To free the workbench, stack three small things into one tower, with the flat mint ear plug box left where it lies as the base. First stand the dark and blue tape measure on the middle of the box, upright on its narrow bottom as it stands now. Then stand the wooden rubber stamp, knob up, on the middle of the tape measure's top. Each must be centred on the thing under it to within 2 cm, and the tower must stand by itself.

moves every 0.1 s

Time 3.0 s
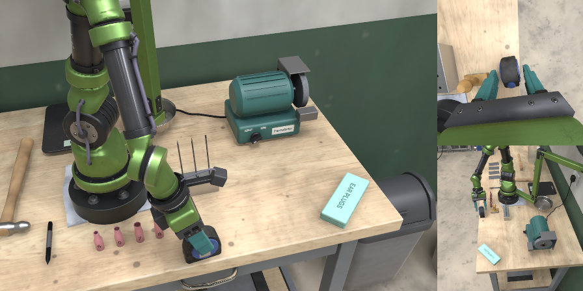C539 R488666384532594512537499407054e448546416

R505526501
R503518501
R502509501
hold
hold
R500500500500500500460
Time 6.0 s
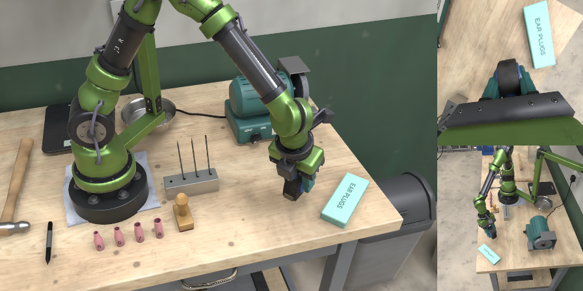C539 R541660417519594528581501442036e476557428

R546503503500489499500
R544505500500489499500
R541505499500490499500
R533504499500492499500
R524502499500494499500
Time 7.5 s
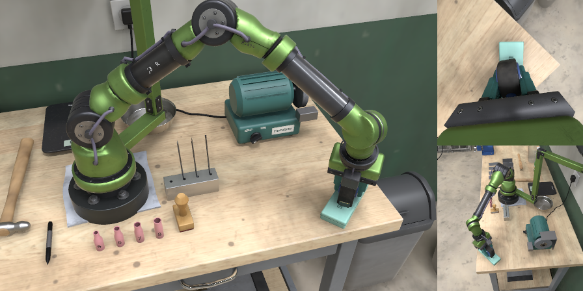C539 R566667420513594531592501461037e496575426

hold
hold
hold
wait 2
R498487497
R497474494
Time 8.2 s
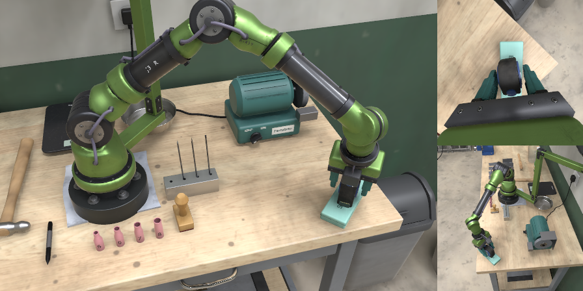C539 R566665419513594531592501461054e495574426

R495465492
R490464491501499499500
R478468489503499499500
R465474489505498499505
R456480490506497498500
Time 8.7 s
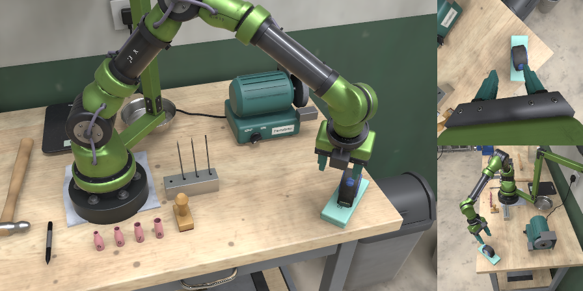C539 R556648414514593535593501462054e484562423

R452484491507497498500
R451487490507497498500
R450490490507497499503
R449496490507496499500
R449501491507496498500
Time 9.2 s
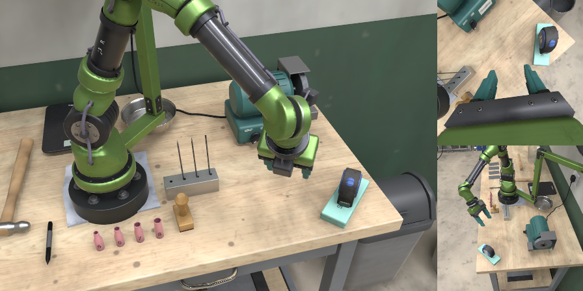C539 R527642407515586549595501468057e466551417

R449504491507497498500
R448505491507497499500
R448506491507496499500
R448507492507496498500
R448508493507497498500
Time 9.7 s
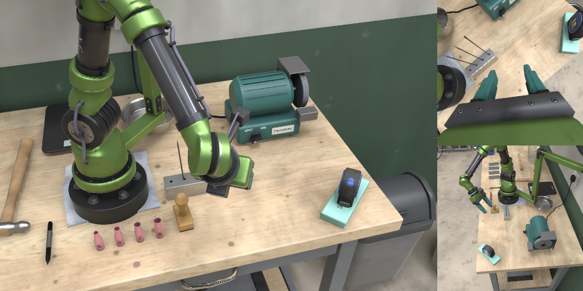C539 R502644403516579559596501473057e454548413

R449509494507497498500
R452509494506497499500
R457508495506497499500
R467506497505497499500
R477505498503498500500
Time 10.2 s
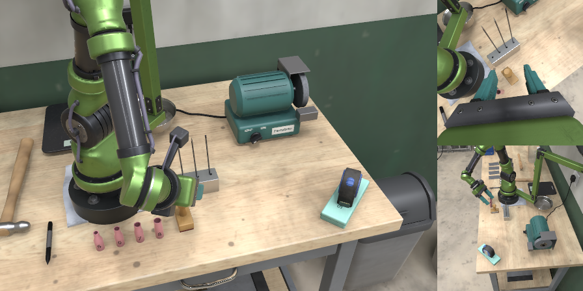C539 R478648400515571569598500478057e452548408

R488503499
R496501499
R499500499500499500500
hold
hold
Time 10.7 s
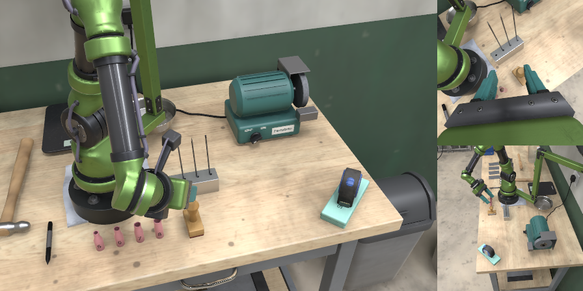C539 R476649399515571569598500479057e452548407

hold
hold
R509505497498506501500
R518511495496511501500
R522516495495513502500
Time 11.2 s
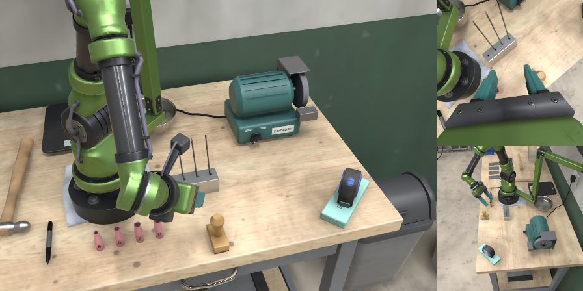C539 R481652398520573565595500469057e454549407

R522520497495513502500
R517524504496509501500e519506499
R510525509
R505525509
R502500500500500500500
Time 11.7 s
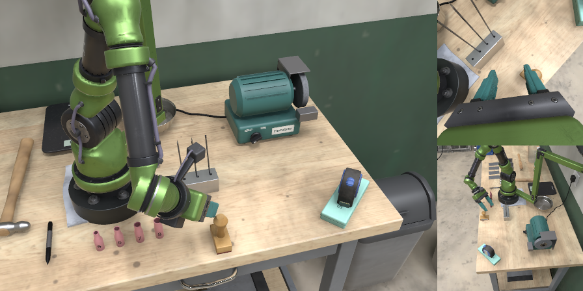C539 R486658399526576559591500460057e459550407

hold
hold
R499500500501500500503
hold
R500497500500500500500
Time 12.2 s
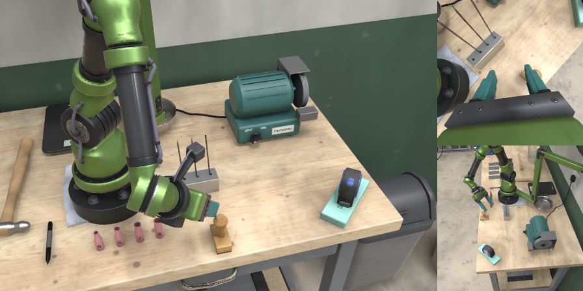C539 R486657399527575560592500460060e458550407

R499488498
R499482496500502500500
R503486493500507500500
R507493490500512501500
R510496487500515501503
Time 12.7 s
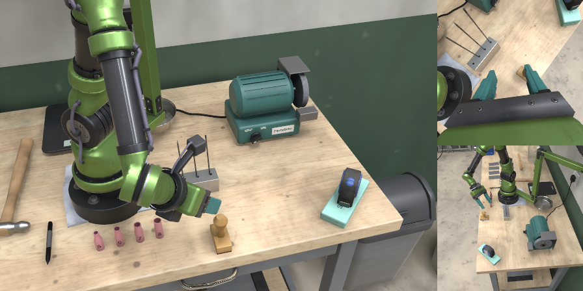C539 R488651395533576556586500449060e452548410

R511497486500516500500
R510497486500517500500
R509497487500516501500
R508497489500512501495
R506498492499509500500
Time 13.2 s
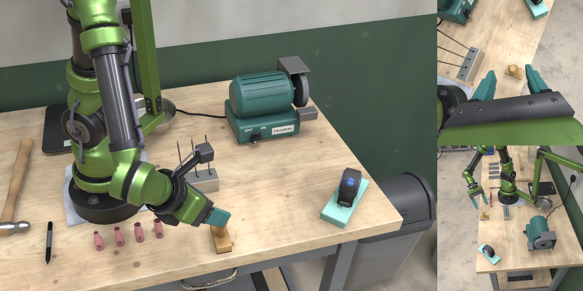C539 R493650389545576546570501429063e450547411

hold
hold
hold
hold
R505512504500499500500
R509524508500498500500
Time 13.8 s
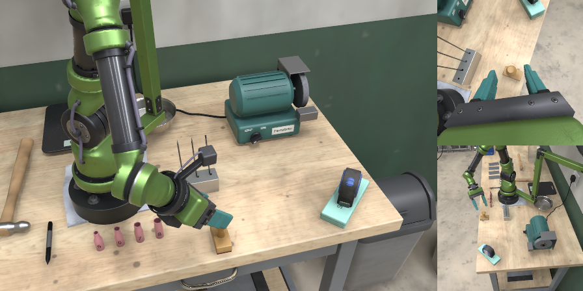C539 R495653389547577544568500427058e451547411

R511529510500498500500
R511527510500498500500
R508522508
R506516506
R503508503
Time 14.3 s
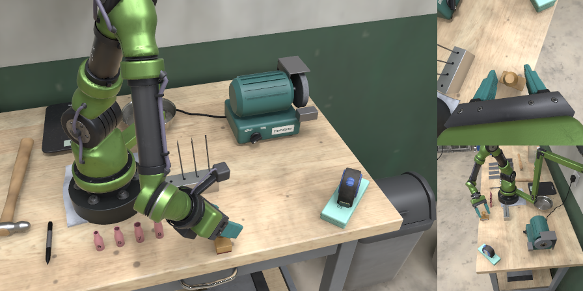C539 R499665394546577545570501428058e464553405

hold
hold
R500500500500500500460
R500500500500500500460
R500500500500500500460
R500500500500500500460
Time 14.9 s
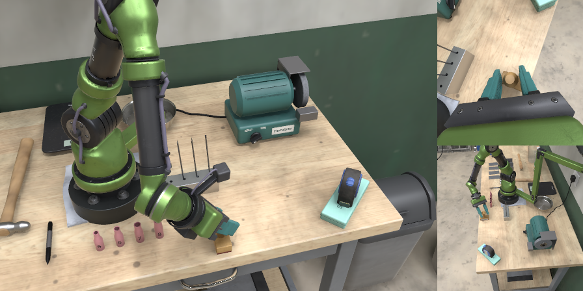C539 R499665394546577545570500428038e465553405

R500500500500500500462
hold
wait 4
R505488503500501500500
R511477508499503500500
R521480516498507500500
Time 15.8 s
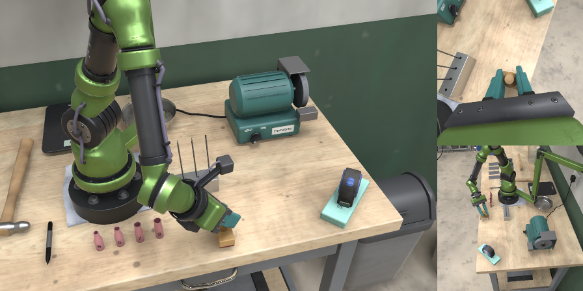C539 R502660395547577543568500427027e460550409

R531488523498510500500
R536492526498511500500
R538492525498511499500
R539490522497512499500
R540487519497512500500
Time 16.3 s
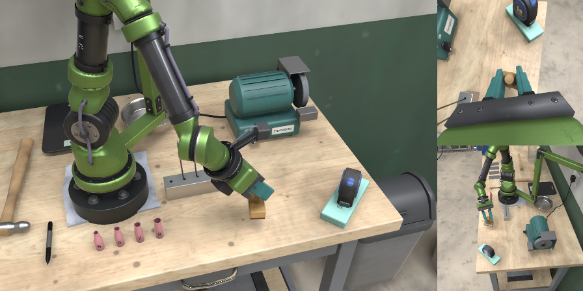C539 R520655408554579530552496415027e452547418

R541485517497511500500
R541484515498511499500
R541482512498511499500
R541480508498511500500
R540478505498510500500
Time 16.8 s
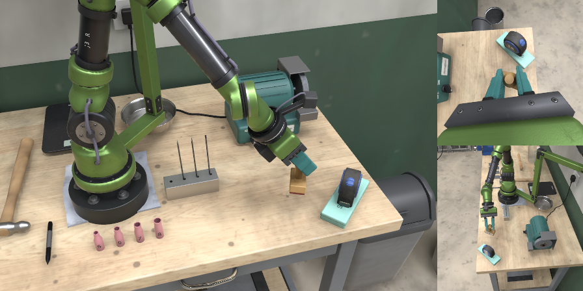C539 R543646416559580515534492406027e454547423

R537478503498509499500
R528483502498508499500
R518489501499506500500
R510494500
R504498500
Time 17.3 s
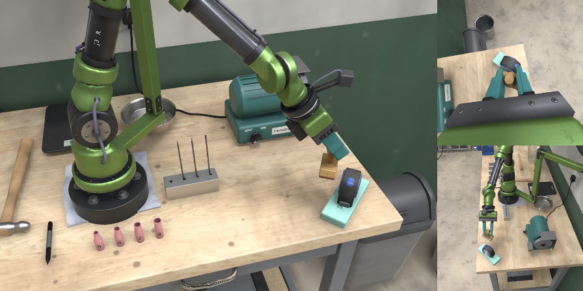C539 R556638417560580506523489403027e458549428

R501499500
hold
R500500500
hold
R502501500
R511501502
R521502504501500500500
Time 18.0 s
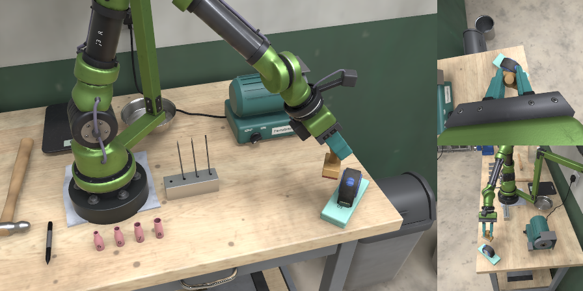C539 R558638417560580506523489403027e460549429

R527503506
R527504506501500500500
R520505504
R511507502
R505508501
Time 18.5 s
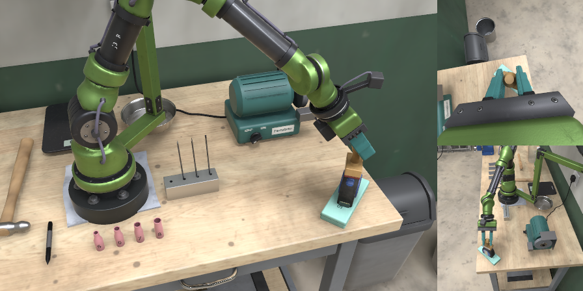C539 R569640420560580507523491403027e471554432

R502508500
hold
R499502500500501500516
hold
hold
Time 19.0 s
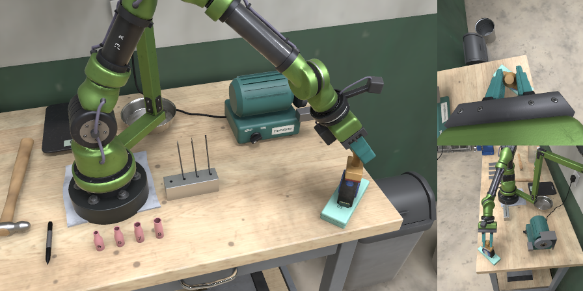C539 R570643420560580506522491403027e472555432

R500500500
hold
hold
hold
hold
R495489500500499500514
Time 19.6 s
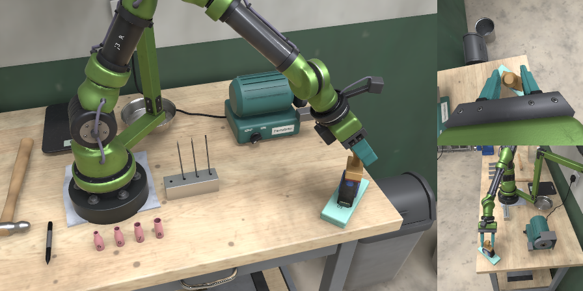C539 R570643420560580506522491403043e472555432

R490477500500499500529
R487471500
R486469500501501500540e475488493
R485465500501500500537e471488487
R484462500500500501529e470489486
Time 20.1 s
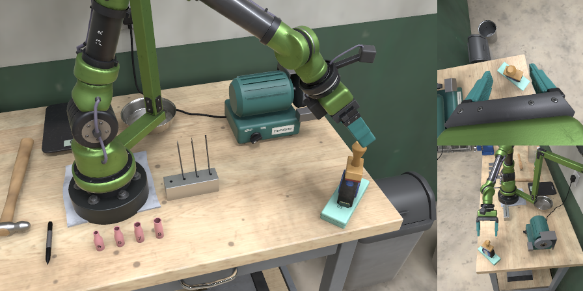C539 R563627420560579507523492403079e459549429

R487468500e475492490
R491477499
R495489500
hold
hold
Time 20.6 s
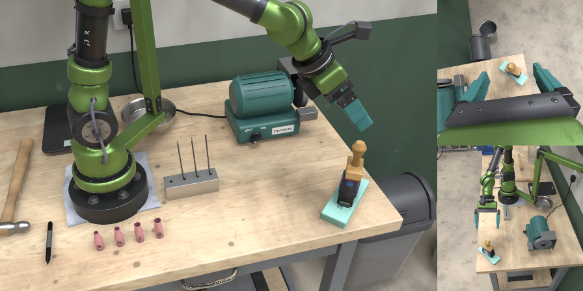C539 R559617420560580507523491403094e451547426

hold
hold
hold
hold
hold
